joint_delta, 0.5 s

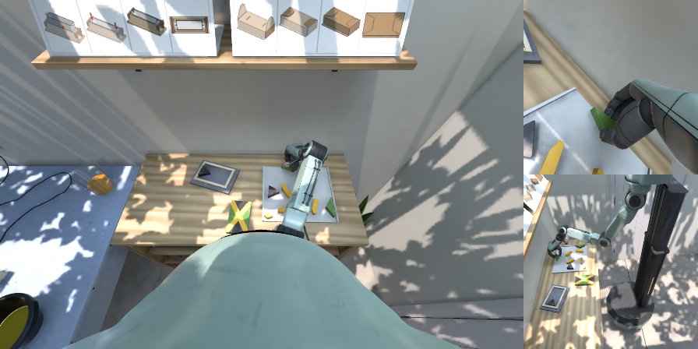R joints 21 24 78 21 -72 -36, 699 -145 86, 0 0 -100, 97 24 0, 28, tips 20 32 149, 30 79 149, 9 78 150, -13 51 69. Torso joints 772. Base. Head 0 56. Camera 101 0 891, 56 0 -83, 0 -100 0

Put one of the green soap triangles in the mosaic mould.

R369451577368527730485t499506499i500498499m500496498r500500500 B500500500 E501500
